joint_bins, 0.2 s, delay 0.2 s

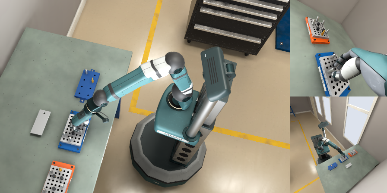R joints -42 14 103 26 0, 472 387 949, 0 0 -100, 75 66 0, 16, tips 15 31 125, 23 62 126, 7 62 125. Torso joints 476. Base. Camera 111 931 2451, 7 -48 -87, -94 -33 10

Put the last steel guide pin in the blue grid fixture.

144 120 137 126 128 46 128 128 128 128 128 128 128 128 128 128 128 128 128
